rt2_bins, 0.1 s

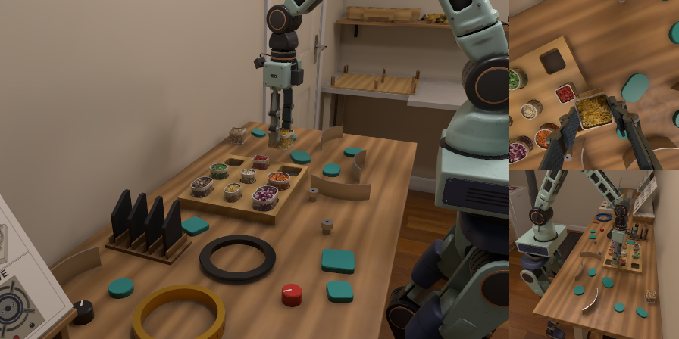R 491 -47 117, 0 0 -100, -15 -99 0, 53. Base. Camera 149 1008 496, 33 -85 -41, -93 -37 0

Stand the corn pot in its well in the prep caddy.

0 120 140 127 127 128 138 175 128 128 128
